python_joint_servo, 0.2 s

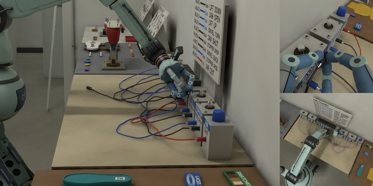R joints 2 56 79 85 -57 67, 665 -228 914, 38 -84 -39, -92 -27 -30, 9, tips 0 -14 146, 8 4 144, -12 9 146. Torso joints 280. Base. Camera 401 -1763 1344, 7 96 -28, 100 -6 2
arm.servo_j([0.028, 0.973, 1.371, 1.481, -0.987, 1.169])
arm.gripper.move(0.009)
arm.move_thumb(0.000, -0.014, 0.146)
arm.move_index(0.008, 0.004, 0.144)
arm.move_middle(-0.012, 0.009, 0.146)
torso.move(0.280)
base.move(0.000, 0.000, 0.000)

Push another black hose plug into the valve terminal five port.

arm.servo_j([0.029, 1.002, 1.336, 1.469, -0.980, 1.181])
arm.gripper.move(0.000)
arm.move_thumb(0.000, -0.011, 0.144)
arm.move_index(0.008, 0.005, 0.145)
arm.move_middle(-0.009, 0.004, 0.143)
